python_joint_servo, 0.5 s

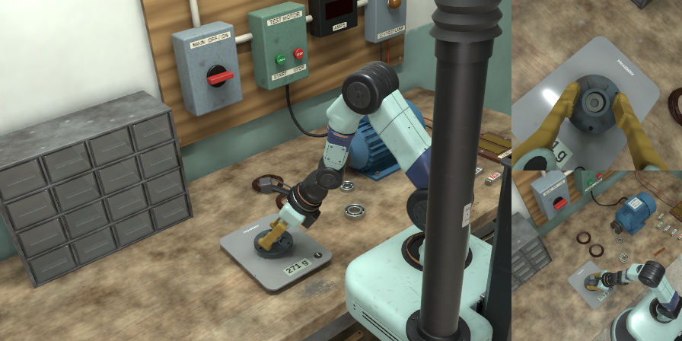R joints -15 28 135 152 23 13, 385 129 57, 52 33 -79, 52 -85 -1, 48. Torso joints 761. Camera -406 611 758, 75 -43 -50, -55 -83 -11
arm.servo_j([-0.264, 0.497, 2.360, 2.661, 0.396, 0.222])
arm.gripper.move(0.048)
torso.move(0.761)

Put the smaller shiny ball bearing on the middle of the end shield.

arm.servo_j([-0.266, 0.413, 2.370, 2.595, 0.329, 0.291])
arm.gripper.move(0.058)
